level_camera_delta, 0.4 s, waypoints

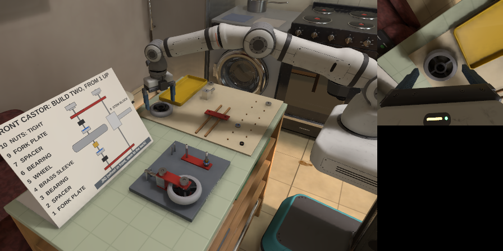R -122 598 983, 0 100 0, 83 0 56, 110. Camera 1453, 0 59 81, 100 1 0

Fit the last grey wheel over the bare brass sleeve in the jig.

R502526500
